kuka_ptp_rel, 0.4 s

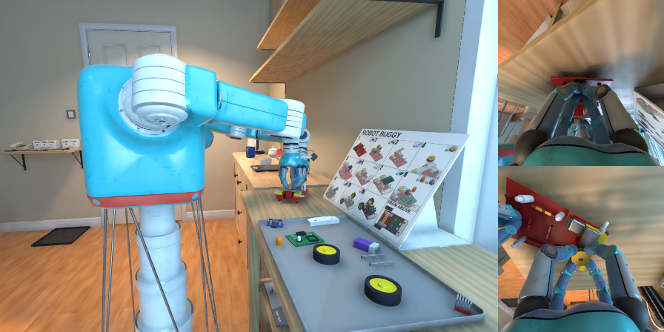R joints 88 -3 -74 48 82 -85 -144, 468 103 869, 0 0 -100, -86 -52 0, 19, tips 0 -16 122, 16 0 122, 0 17 123, -17 0 123. L joints 69 35 -64 53 -78 87 35, 542 190 841, -25 -34 -90, 95 9 -30, 0, tips 0 5 123, 5 0 124, 0 -5 124, -5 0 124. Torso joints 427. Base. Camera 63 -761 1111, 27 95 -17, 96 -27 -1

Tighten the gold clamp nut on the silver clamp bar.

R: PTP_REL {A1 -0.05, A2 -0.52, A3 0.00, A4 -0.85, A5 -0.08, A6 0.15, A7 0.24}
R: GRIP(3.3)
R: SET_thumb({thumb_x 0.0, thumb_y 7.2, thumb_z -6.1})
R: SET_index({index_x -7.9, index_y 0.0, index_z -9.9})
R: SET_middle({middle_x 0.0, middle_y -8.2, middle_z -10.7})
R: SET_ring({ring_x 8.5, ring_y 0.0, ring_z -10.6})
L: PTP_REL {A1 0.00, A2 -0.02, A3 0.01, A4 -0.08, A5 0.01, A6 0.02, A7 -0.06}
